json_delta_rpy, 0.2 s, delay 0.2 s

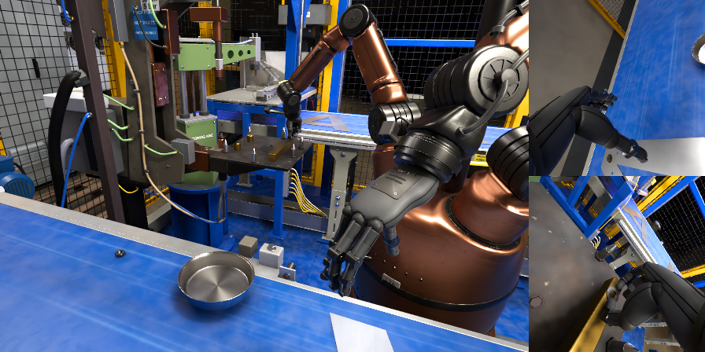R 125 -604 117, -1 0 -100, -70 -71 1, 10, tips 14 23 90, 15 55 91, 5 37 60, -8 34 53. L 499 257 239, 0 0 -100, -99 -12 0, 81, tips 13 10 103, 18 -89 104, 3 -89 105, -11 -90 102. Camera 724 482 463, -37 -84 -38, -92 40 2

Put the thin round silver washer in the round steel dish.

{"right": {"position": {"x": 0.3, "y": 0.8, "z": 4.2}, "grip": 0.00, "middle": {"middle_x": 0.0, "middle_y": 0.0, "middle_z": -1.5}, "ring": {"ring_x": 0.0, "ring_y": 0.0, "ring_z": -1.1}}}
